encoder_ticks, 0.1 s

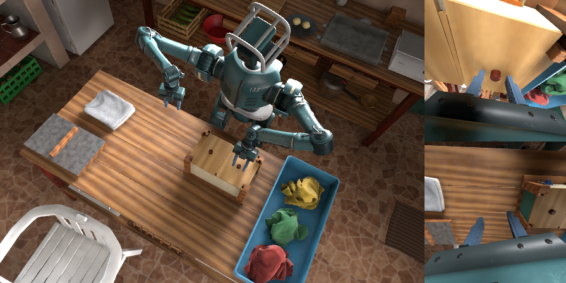R joints 136 71 -111 132 -67 94 -135, 316 -262 321, 8 2 -100, -25 97 0, 50. L joints 119 39 -128 140 -118 66 -74, 375 147 183, 45 0 -89, 1 100 0, 46. Torso joints 423. Base. Camera 1020 252 1548, -45 -18 -88, -47 88 6
3600,2853,788,3551,1288,3120,515,50,3407,2491,597,3641,706,2801,1207,46,423,0,0,2048

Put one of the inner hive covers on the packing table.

3600,2853,788,3551,1288,3120,515,50,3406,2491,597,3641,706,2801,1207,6,423,0,0,2048
